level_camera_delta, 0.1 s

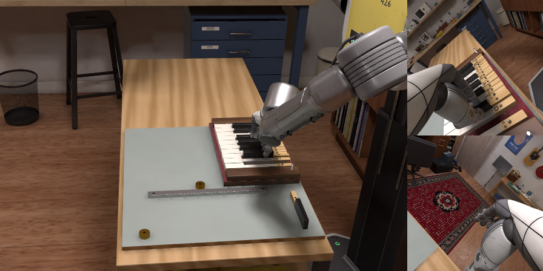R -98 307 1445, 0 100 0, -93 0 -37, 104, tips 9 -10 133, 25 112 135, 7 113 135, -11 113 131. L 188 744 1197, -5 100 3, 14 3 -99, 0, tips 17 -38 134, 17 -61 136, 7 -48 68, -11 -46 60. Camera 810, 2 51 86, 100 -3 0

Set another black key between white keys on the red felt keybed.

R500500500500500500500 L500504500501500497500t499487496i502512496m500501500r500500500
